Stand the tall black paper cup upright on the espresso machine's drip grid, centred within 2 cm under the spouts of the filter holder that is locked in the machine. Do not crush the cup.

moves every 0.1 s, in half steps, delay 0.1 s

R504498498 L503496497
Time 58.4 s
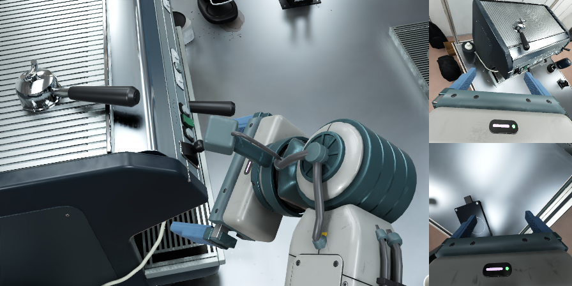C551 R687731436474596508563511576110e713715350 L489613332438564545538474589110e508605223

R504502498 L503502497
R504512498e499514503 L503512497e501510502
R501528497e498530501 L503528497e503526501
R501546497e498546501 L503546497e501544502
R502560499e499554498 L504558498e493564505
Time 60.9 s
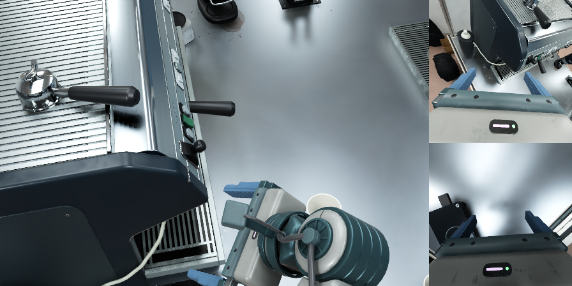C551 R687761436474596508564511576110e713745350 L491646334438563546541476588110e506638224

L552586548505524513500
L550578546505520511500
L550572546506520508500e476610562
L555576549506520508500e486596556
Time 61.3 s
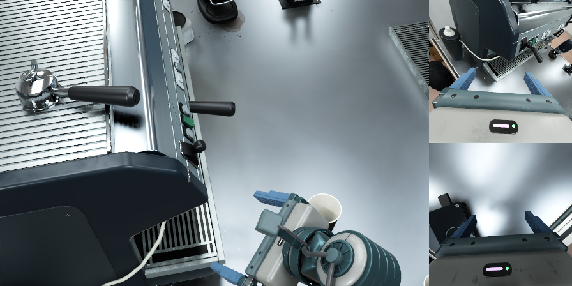C551 R687761436474596508564511576110e713745350 L499661343440557556555478581110e496663236

L564584556509522505500e491664588
R504498498 L563590563509522505500
L563594569507522506500
L565594568507522506500
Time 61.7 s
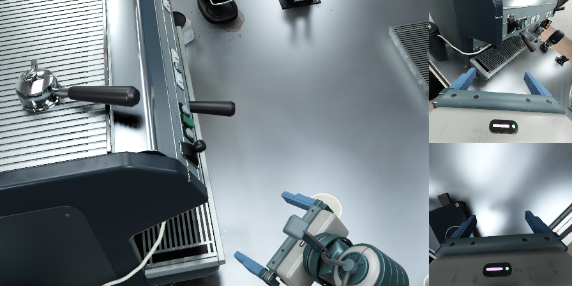C551 R688761436474596508564511576110e713745350 L509675352445552565565477572110e495685248

L570594564505520507500
L574590558505520507500
L577590555505518507500
L576592553508518508500
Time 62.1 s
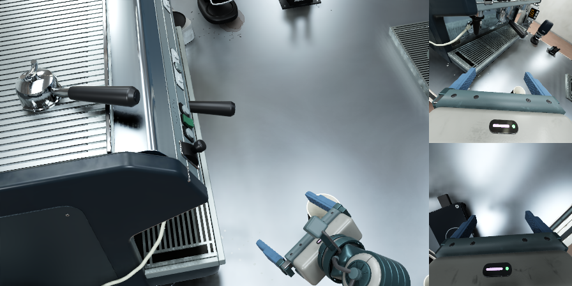C551 R687761436474596508564511576110e713745350 L519692364452548573575478563110e505721266

L574596552508516508500
L573596550508514510500
L571596546507512512500
L572596544507510512500
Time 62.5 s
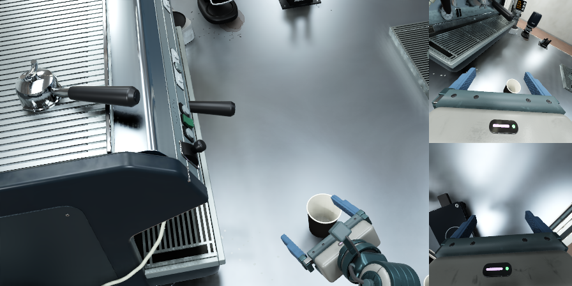C551 R687761436474596508564511576110e713745350 L532709374458543580581479554110e528749273

L572598542506508515500
L568598543506504515500
L564598545505502517500
L558596545501498519500
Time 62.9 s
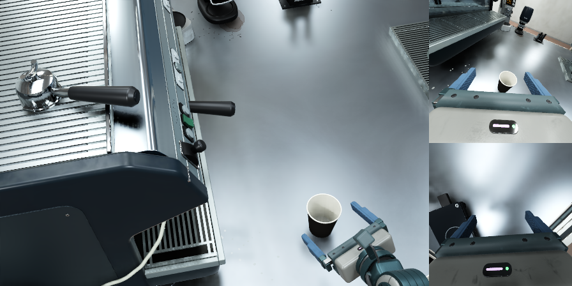C551 R687761436474596508564511576110e713745350 L544726382459537583586484549110e560769273

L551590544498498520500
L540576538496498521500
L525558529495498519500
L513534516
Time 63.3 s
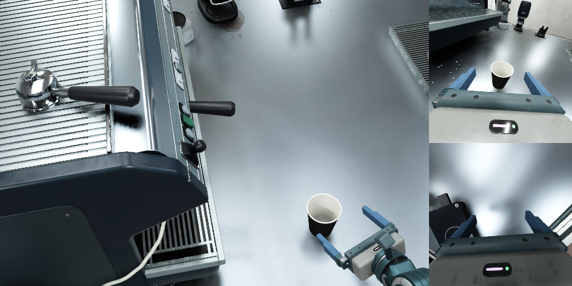C551 R688761436474596508563511576110e713745350 L553742390454532583586495550110e588776271

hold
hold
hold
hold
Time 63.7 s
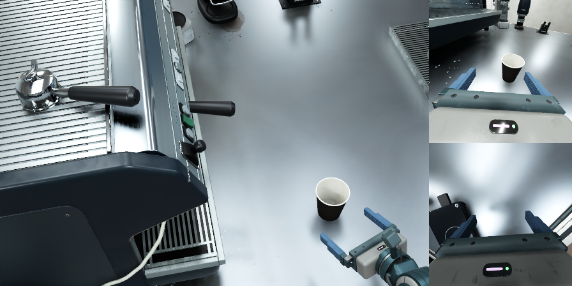C551 R688761436474596508563511576110e713745350 L554746393452531582586500551110e595776271

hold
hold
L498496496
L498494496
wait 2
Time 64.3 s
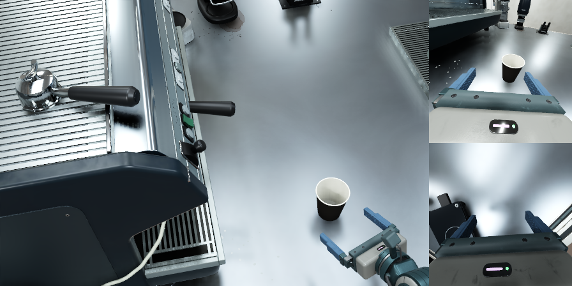C551 R688761436474596508564511576110e713745350 L554746392452531582586500551110e594776271

L499498498
hold
L501502502
L505516517500504500500
L509532537500508500500
L509548559500514500500
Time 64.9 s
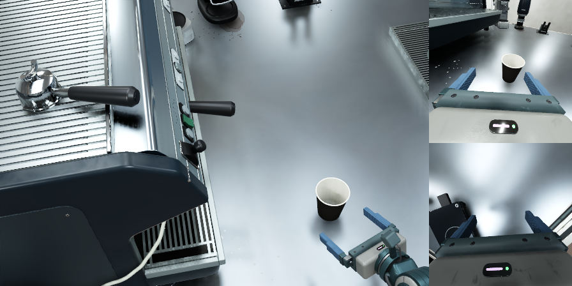C551 R688761436474596508563511576110e713745350 L554747393452531582586500550110e594776271

L505556574500518500500
L493556583500518500500
L485550584502514499500
L477540581
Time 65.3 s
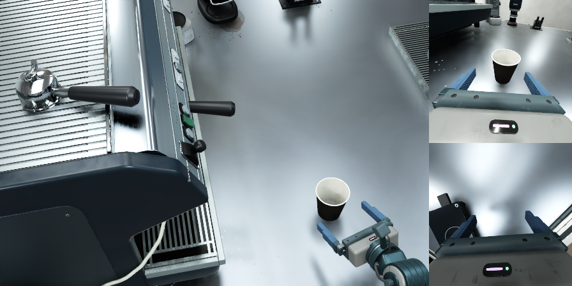C551 R688761436474596508564511576110e713745350 L555756405460531586591500542110e591775276

L476528573500504500486
L479516559
L484508544
L488502524
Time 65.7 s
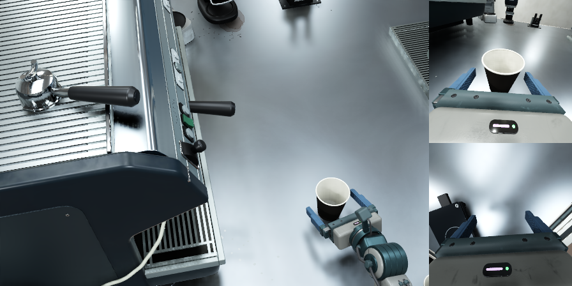C551 R687761436474596508563511576110e713745350 L551762418463531588592500539102e586772285

hold
hold
L501496497500500500469
hold
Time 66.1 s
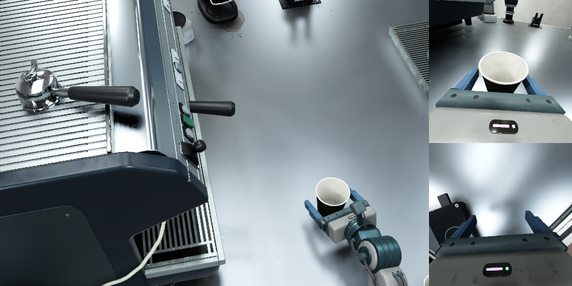C551 R688761436474596508563511576110e713745350 L550763422463531588592500539096e585771288

hold
L499498498
hold
hold
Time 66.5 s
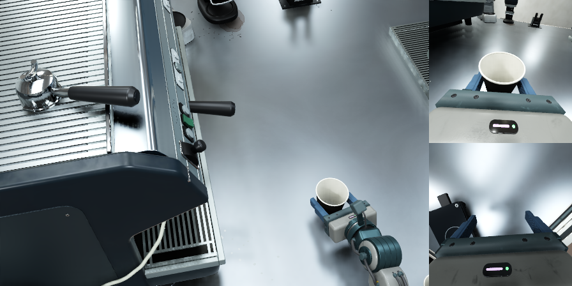C551 R688761436474596508564511576110e713745350 L550763422463531588592500539067e585771288

hold
hold
L501500497
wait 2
L490480498
L477460497501498502500
L454434498503494501500
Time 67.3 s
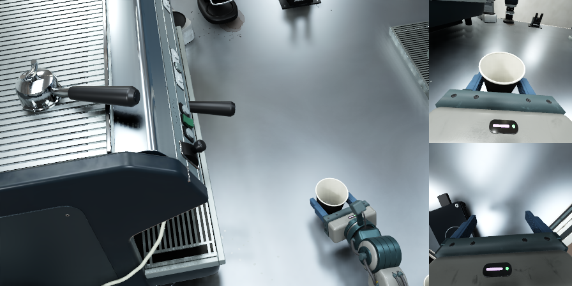C551 R688761436474596508563511576110e713745350 L549762422463531587592500539066e585771288

L436420498502492499500
L417410498500488500500
L404408499500486500500
L397406497500484500500
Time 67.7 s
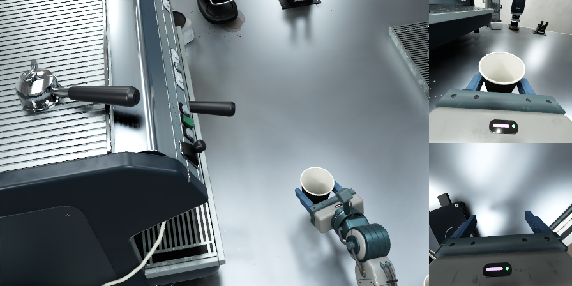C551 R688761436474596508563511576110e713745350 L538749422458531586590500544066e576768292

L393406497500482500500
L393408497500480500500
L392408495500478500500
L391410493500476500500
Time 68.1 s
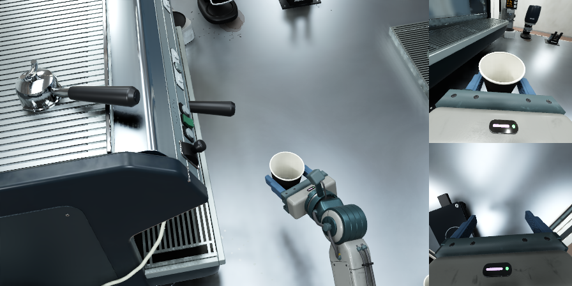C551 R687761436474596508564511576110e713745350 L519733421450531581585500553066e561761298

L388412492500474500500
L385418494500472500500
L380426494501472502500
L376444498501472502500
